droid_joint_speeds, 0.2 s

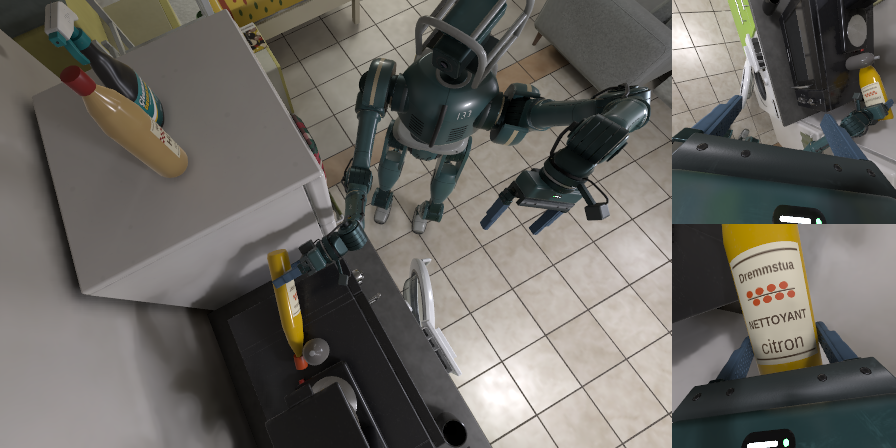R joints 71 -5 -9 61 -52 -73 -71, 726 -292 409, 70 -69 -16, 37 17 91, 83. L joints 152 26 -117 63 -50 90 -126, 504 172 567, 46 -17 -87, 26 -91 32, 110. Torso joints 451. Camera 785 -69 1215, -27 -16 -95, -29 95 -7

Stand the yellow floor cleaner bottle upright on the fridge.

[-0.06, -0.05, 0.00, 0.22, 0.07, -0.14, -0.19, 0.32, 0.00, 0.00, 0.00, -0.01, 0.00, 0.00, 0.00, 0.00, 0.000]
